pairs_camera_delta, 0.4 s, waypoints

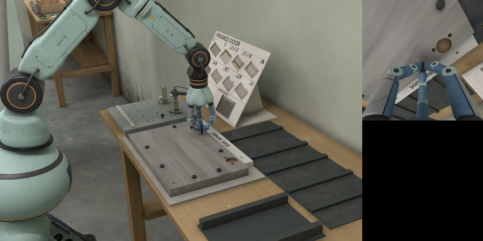R 69 19 1518, 7 90 44, 78 -32 53, 9, tips 0 -11 146, 10 6 147, -12 7 146. Base. Camera 699, -5 -91 -41

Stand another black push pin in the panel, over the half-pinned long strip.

position x=+0 y=+3 z=+1 grip=-9 thumb thumb_x=+0 thumb_y=+8 thumb_z=-3 index index_x=-11 index_y=-4 index_z=-6 middle middle_x=+10 middle_y=-4 middle_z=-5 | base forward=+0 left=+0 turn_left=+0.0
